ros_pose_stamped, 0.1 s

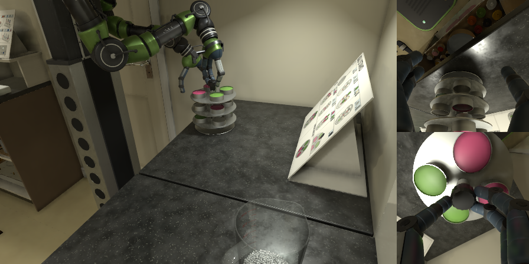R 394 112 1046, 1 0 -100, -83 56 0, 26, tips 0 -23 145, 12 23 147, -12 17 145. L 250 241 968, 18 -19 -97, 71 70 -1, 109, tips 0 64 146, 12 -62 147, -12 -63 147. Base. Camera 771 -762 1353, -41 78 -48, 90 43 -7
right_pose: {position: {x: 0.3937, y: 0.1120, z: 1.0457}, orientation: {x: -0.468, y: 0.883, z: 0.000, w: 0.004}}
right_gripper: {position: 0.0257}
right_thumb: {thumb_x: 0.0000, thumb_y: -0.0226, thumb_z: 0.1448}
right_index: {index_x: 0.0115, index_y: 0.0234, index_z: 0.1465}
right_middle: {middle_x: -0.0115, middle_y: 0.0170, middle_z: 0.1454}
left_pose: {position: {x: 0.2500, y: 0.2415, z: 0.9678}, orientation: {x: 0.383, y: 0.914, z: -0.053, w: 0.121}}
left_gripper: {position: 0.1095}
left_thumb: {thumb_x: 0.0000, thumb_y: 0.0639, thumb_z: 0.1458}
left_index: {index_x: 0.0115, index_y: -0.0625, index_z: 0.1470}
left_middle: {middle_x: -0.0115, middle_y: -0.0628, middle_z: 0.1469}
base: {forward: 0.0000, left: 0.0000, turn_left: 0.000}

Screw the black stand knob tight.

right_pose: {position: {x: 0.3923, y: 0.1110, z: 1.0451}, orientation: {x: -0.467, y: 0.884, z: 0.001, w: 0.003}}
right_gripper: {position: 0.0302}
right_thumb: {thumb_x: 0.0000, thumb_y: -0.0250, thumb_z: 0.1448}
right_index: {index_x: 0.0115, index_y: 0.0269, index_z: 0.1465}
right_middle: {middle_x: -0.0115, middle_y: 0.0206, middle_z: 0.1454}
left_pose: {position: {x: 0.2500, y: 0.2413, z: 0.9679}, orientation: {x: 0.383, y: 0.914, z: -0.053, w: 0.121}}
left_thumb: {thumb_x: 0.0000, thumb_y: 0.0631, thumb_z: 0.1459}
left_index: {index_x: 0.0115, index_y: -0.0620, index_z: 0.1469}
left_middle: {middle_x: -0.0115, middle_y: -0.0631, middle_z: 0.1468}
base: {forward: 0.0001, left: 0.0001, turn_left: 0.000}
